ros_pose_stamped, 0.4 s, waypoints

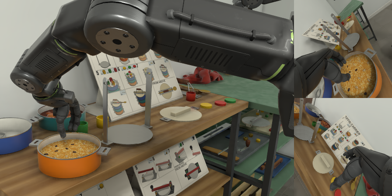R 350 -381 251, 0 0 -100, 100 0 0, 81, tips 13 -10 103, 18 89 104, 3 89 105, -11 90 102, -24 88 86. L 592 136 96, 4 -7 -100, -7 99 -7, 30, tips 12 -18 104, 20 -60 105, 5 -60 105, -8 -34 55, -18 -33 50. Base. Camera 136 754 414, 36 -89 -29, -92 -39 3
right_pose: {position: {x: 0.3497, y: -0.3807, z: 0.2509}, orientation: {x: -0.707, y: -0.707, z: 0.000, w: 0.001}}
right_gripper: {position: 0.0806}
right_thumb: {thumb_x: 0.0125, thumb_y: -0.0103, thumb_z: 0.1033}
right_index: {index_x: 0.0178, index_y: 0.0890, index_z: 0.1043}
right_middle: {middle_x: 0.0033, middle_y: 0.0895, middle_z: 0.1053}
right_ring: {ring_x: -0.0106, ring_y: 0.0899, ring_z: 0.1022}
right_little: {little_x: -0.0237, little_y: 0.0878, little_z: 0.0858}
left_pose: {position: {x: 0.5924, y: 0.1361, z: 0.0958}, orientation: {x: -0.036, y: 0.999, z: -0.036, w: 0.020}}
left_gripper: {position: 0.0298}
left_thumb: {thumb_x: 0.0123, thumb_y: -0.0179, thumb_z: 0.1040}
left_index: {index_x: 0.0196, index_y: -0.0603, index_z: 0.1050}
left_middle: {middle_x: 0.0054, middle_y: -0.0602, middle_z: 0.1051}
left_ring: {ring_x: -0.0084, ring_y: -0.0337, ring_z: 0.0553}
left_little: {little_x: -0.0176, little_y: -0.0331, little_z: 0.0500}
base: {forward: 0.0000, left: 0.0000, turn_left: 0.000}

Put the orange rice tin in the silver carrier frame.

right_pose: {position: {x: 0.3498, y: -0.3807, z: 0.2508}, orientation: {x: -0.707, y: -0.707, z: 0.000, w: 0.001}}
left_pose: {position: {x: 0.5939, y: 0.1291, z: 0.0933}, orientation: {x: 0.028, y: 1.000, z: 0.000, w: 0.001}}
left_gripper: {position: 0.0294}
left_thumb: {thumb_x: 0.0126, thumb_y: -0.0181, thumb_z: 0.1039}
left_index: {index_x: 0.0198, index_y: -0.0598, index_z: 0.1053}
left_ring: {ring_x: -0.0085, ring_y: -0.0336, ring_z: 0.0554}
left_little: {little_x: -0.0182, little_y: -0.0332, little_z: 0.0494}
